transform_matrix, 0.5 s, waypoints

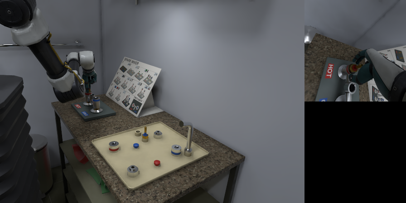R 546 -370 117, -1 -1 -100, 100 -7 -1, 43, tips 15 18 124, 24 76 125, 6 76 125, -10 40 66, -22 39 59. Base. Camera -697 -352 512, 89 -30 -36, -30 -95 5
matrix: 0.075 0.997 -0.007 0.546 0.997 -0.075 -0.012 -0.370 -0.013 -0.006 -1.000 0.117; gripper: 0.043; thumb: 0.015 0.018 0.124; index: 0.024 0.076 0.125; middle: 0.006 0.076 0.125; ring: -0.010 0.040 0.066; little: -0.022 0.039 0.059
base: 0.000 0.000 0.000

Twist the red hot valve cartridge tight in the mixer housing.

matrix: -0.764 0.645 -0.004 0.547 0.645 0.764 -0.007 -0.371 -0.002 -0.008 -1.000 0.118; gripper: 0.033; thumb: 0.015 0.023 0.124; index: 0.024 0.071 0.125; middle: 0.006 0.071 0.125; little: -0.021 0.039 0.059
